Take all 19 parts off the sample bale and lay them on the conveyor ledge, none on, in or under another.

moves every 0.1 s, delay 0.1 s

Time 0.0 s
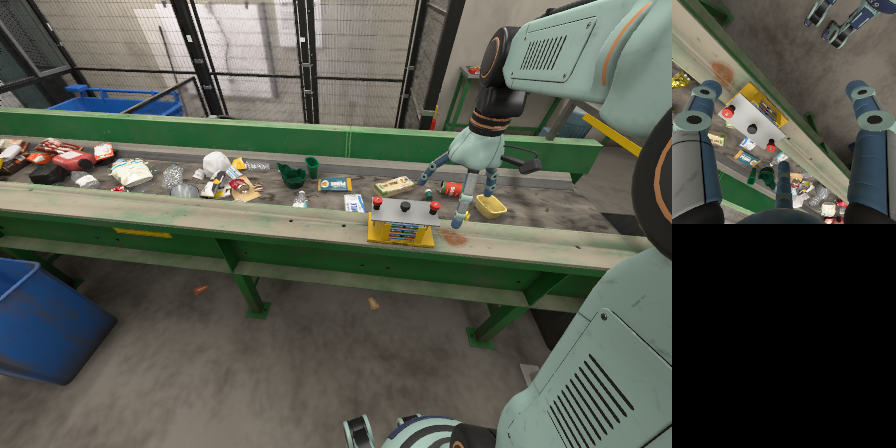C545 R565583352501600500403501478142t500418647i571541647m429541647e550512268

hold
B503501495
B511502482
B522504465
B531506451
B538508441
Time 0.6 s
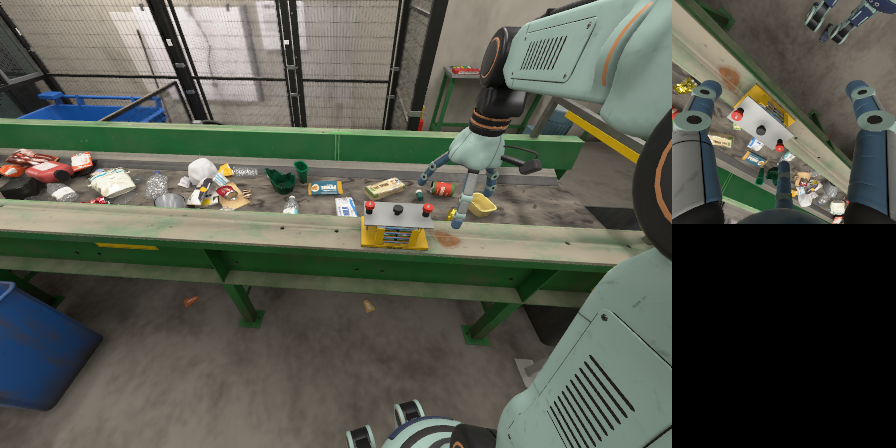C545 R565583352501600500403501478142t500418647i571541647m429541647e550512267

B542508434
B541507435
B537506441
B531506451
B522504464
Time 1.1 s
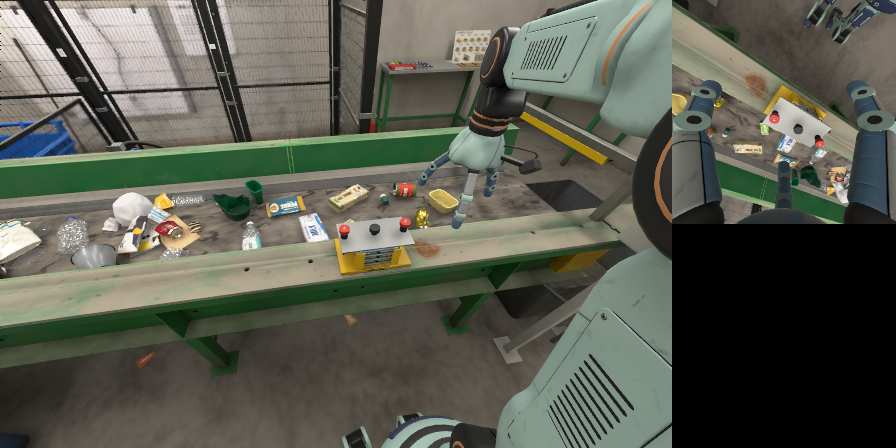C545 R565583352501600500403501478142t500418647i571541647m429541647e551512266

B511502481
hold
hold
hold
hold
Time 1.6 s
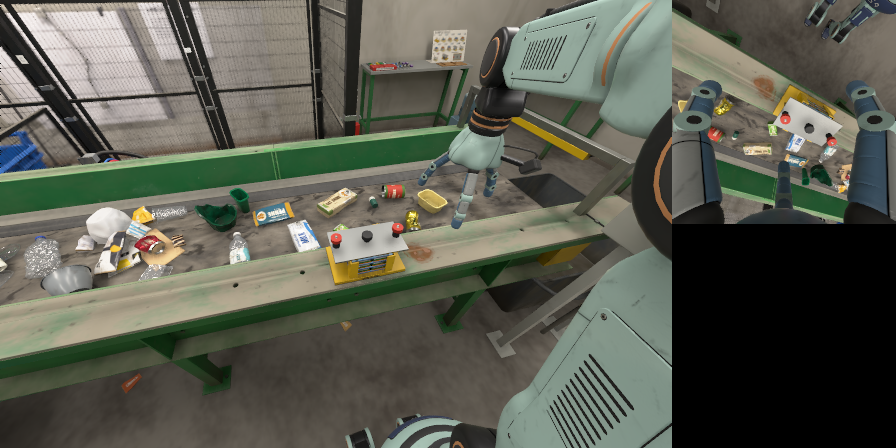C545 R565583352501600500403501478142t500418647i571541647m429541647e550512268

hold
hold
hold
R496506504500520500500t500507500i494497500m506497500
R491513509500540501500t500512500i490494500m510494500
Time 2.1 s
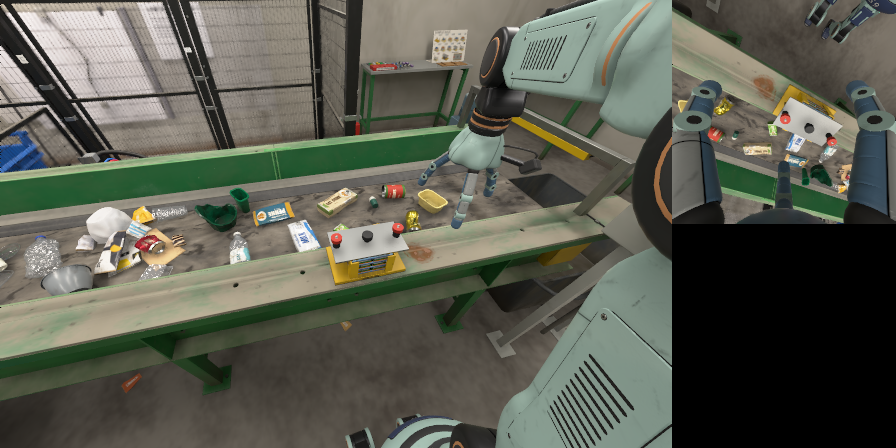C545 R565583353501600500402501482142t500419647i570541647m430541647e550512268

R490515510500549501500t500511500i490494500m510494500
R492513508500552500500t500509499i491495499m509495499
R492512507499553500500t500506500i491495500m509495500
R492512507500553500500t500505500i490495500m510495500
R493511507500553500500t500505500i490494500m510494500
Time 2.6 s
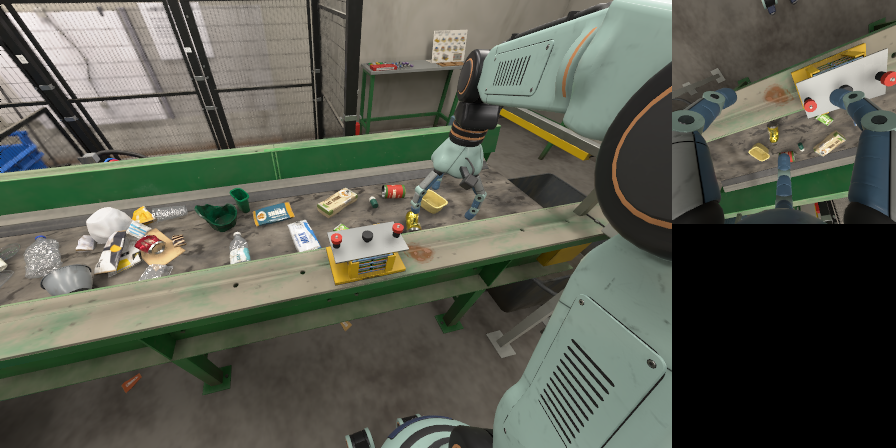C545 R560591357500600500428501570111t500435647i554531647m446531647e550513273

R494510506500554501500t500507500i490494500m510494500
R494510506500554500500t500508500i490494500m510494500
R494510506500553500500t500508500i490494500m510494500
R494509506500553500500t500508500i490494500m510494500
R494509506500553500500t500509500i490494500m510494500
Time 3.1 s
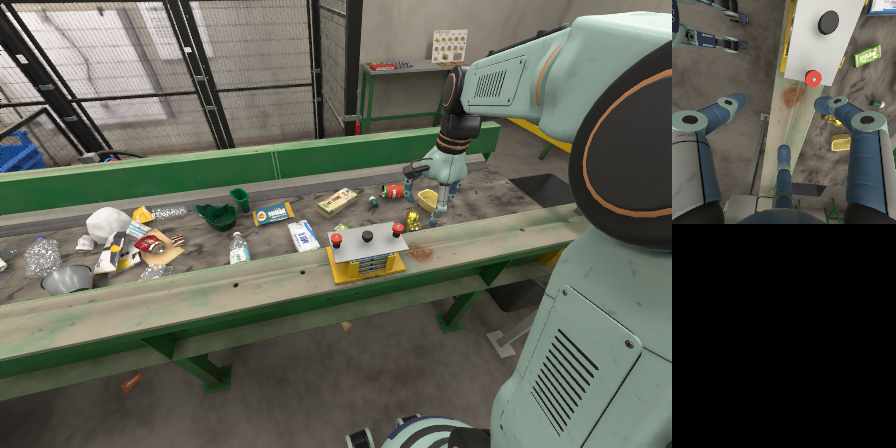C545 R556596361500600500522500598080t500446647i539522647m461522647e550515277

R494509506500553500500t500508500i494497500m506497500
R494509506500553500500t500512500i495497500m505497500
R493510506500554500500t500512500i496498500m504498500
R493510506500554500500t500505500i498499500m502499500
R494510506500554500500t500504499i492495498m508495498
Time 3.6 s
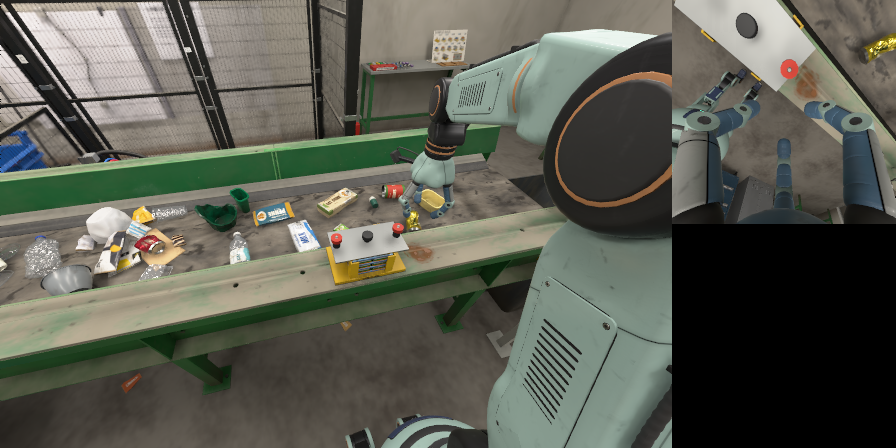C545 R553602364500600500594500533055t500462647i530517647m470517647e549516281

R494510506500553500500t500504500i499499500m501499500
R493511507500554500500t500507499i493496498m507496498
R492511508500554500500t500502500i503502500m497502500
R492513508500554500500
R491514508500552500500i504502501m496502501
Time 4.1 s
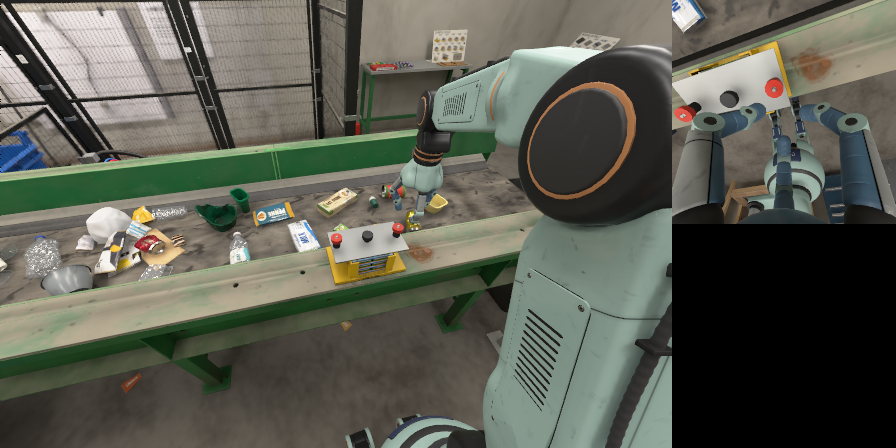C545 R549608368500600499577500436045t500468646i526515646m474515646e548519286

R491516509500544500500
R491518509500534500500
R494515505500520500500
R498509502
R500504500501501500500
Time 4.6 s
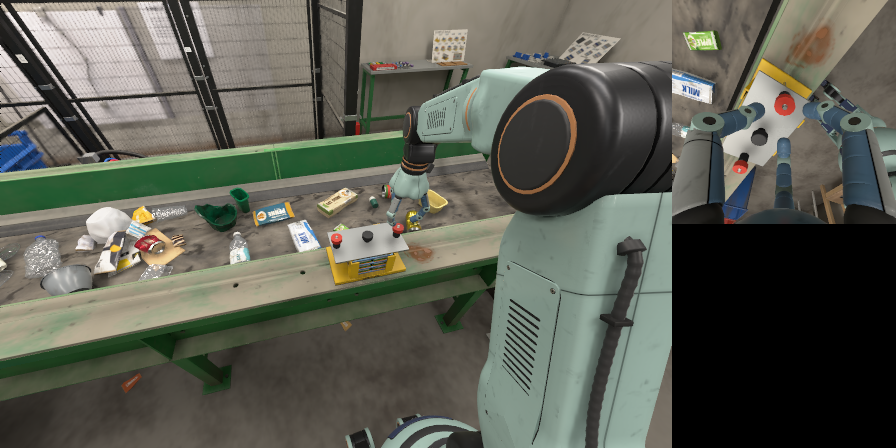C545 R545616372500600500526500403050t500467646i529516646m471516646e547522291

hold
hold
hold
R501513500500502500500
R503526500500505500500
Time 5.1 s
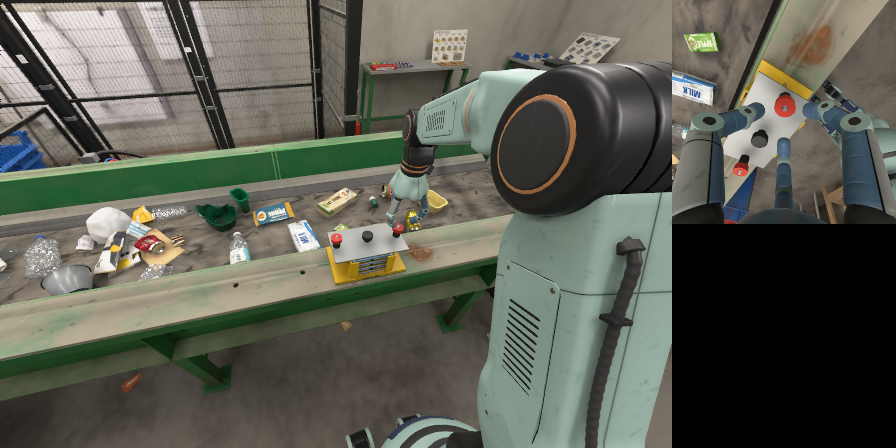C545 R545617372500600500525500403050t500467646i529516646m471516646e547522292

R502526500
R501519499
R500510499
hold
hold
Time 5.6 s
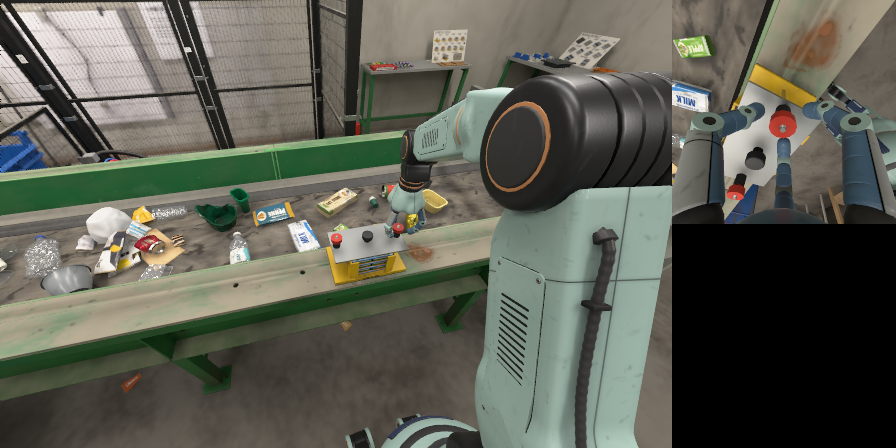C545 R546627372500600500521500402050t500467646i529516646m471516646e547524295

hold
Rt500511500i490494500m510494500
hold
Rt500506500i496498500m504498500
Rt500505498i493496497m507496497
Rt500510496i486492494m514492494
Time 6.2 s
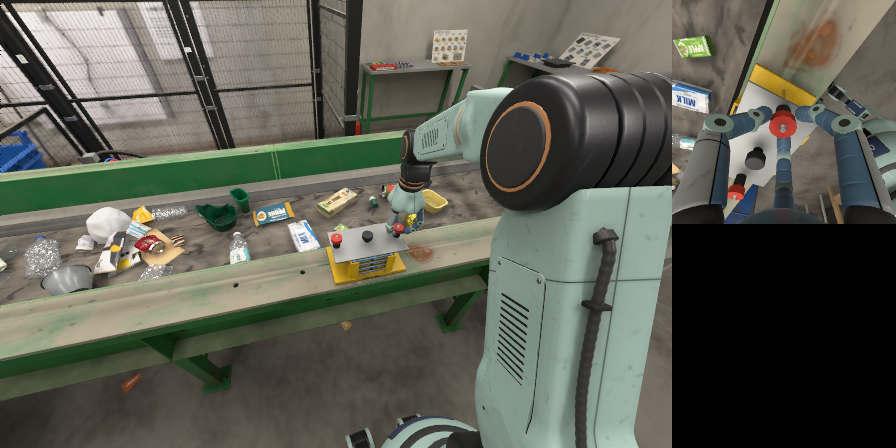C545 R546627372500600500521500402032t500476646i521512647m479512647e547524295

Rt500516493i480489489m520488489
Rt500513494i485492492m516491491
Rt500510496i489494495m513493494
R500499500500496500500
R500499500500489500500
R500499500500474500500
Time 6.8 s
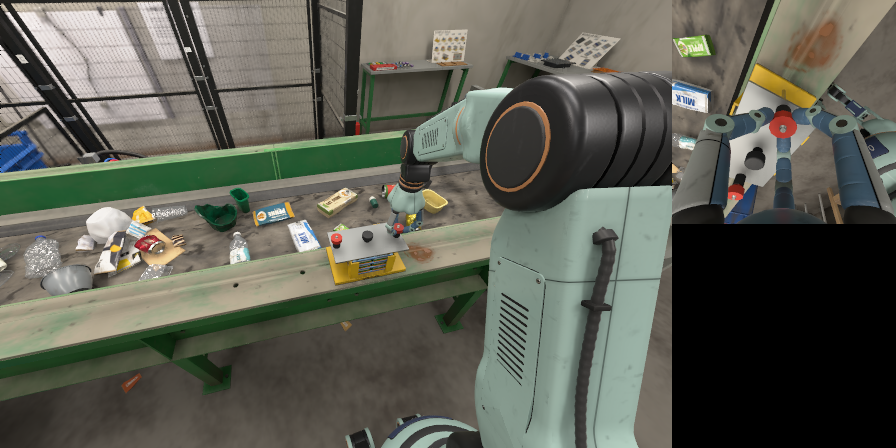C545 R546627372500600500523500403026t500478646i517509645m482510646e547524295

R500499500500456500500
R500500500500446500500
R500499500501443500500t500511496i488493494m515492493
R500499499501442500500t500513494i486492492m517491491
R500500499500443500500t500515493i484490491m519490490
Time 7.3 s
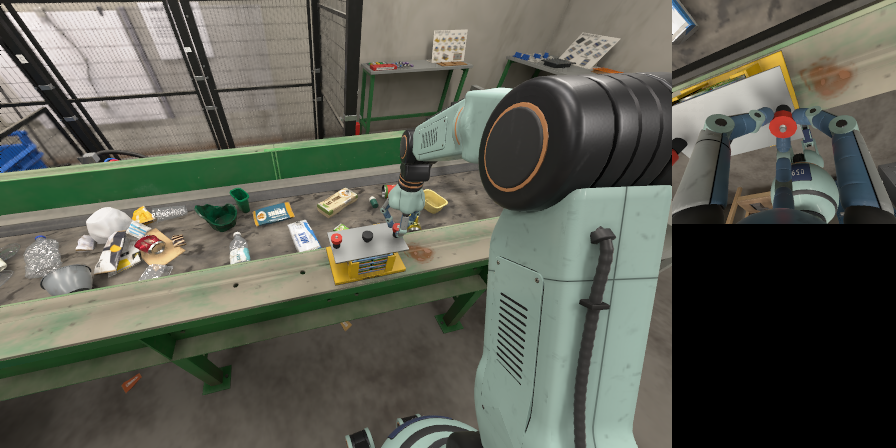C545 R546627372500600500587500450026t500478646i517510645m481510646e547525295

R500500499500442500500i483490490m519490489
R501499499500441500500
R501499499500441500500m518489489
R501499499500442500500
R501499499500442500500
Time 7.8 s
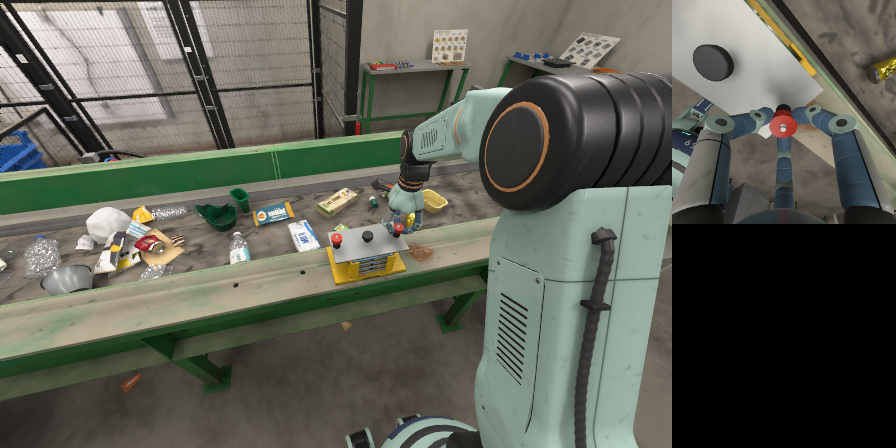C545 R546627372500600500584500555025t500478646i518508645m483510645e547525295

R501499499500442500500
R501499499500442500500
R501499499500441500500i482492490m517488490
R501499499500442500500
R502499499500441500500
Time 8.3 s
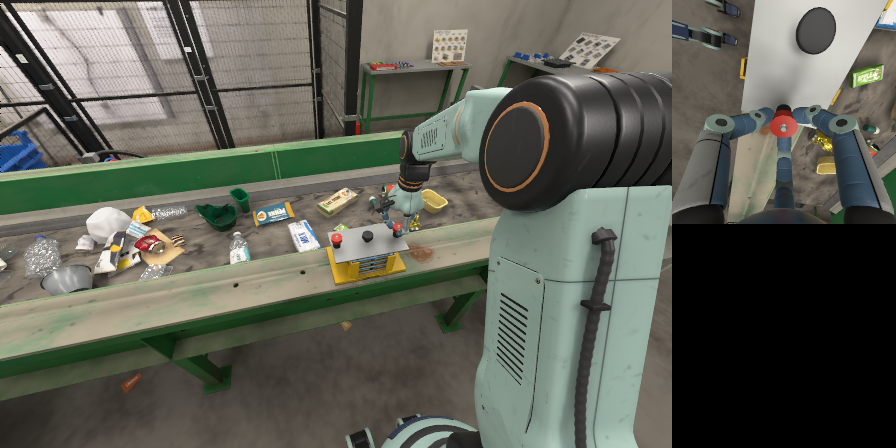C545 R546627372500600500489500599025t500479645i518509645m483510645e547525295

R502499500500441500500
R502499500500442500500
R501499500500441500500
R501499500501442500500
R501499500501441500500
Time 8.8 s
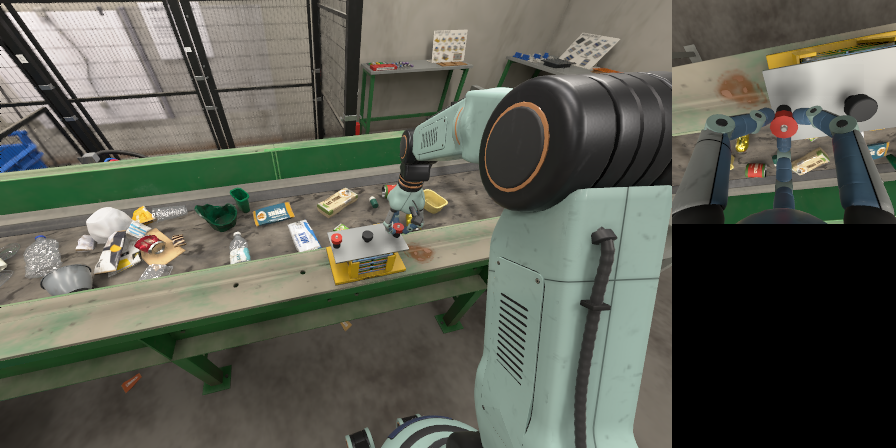C545 R546627372500600500406500535025t500479645i517510645m482510645e547525295

R501499500500441500500
R501499500500441500500
R501499500501442500500
R501499500501441500500
R501499500500442500500
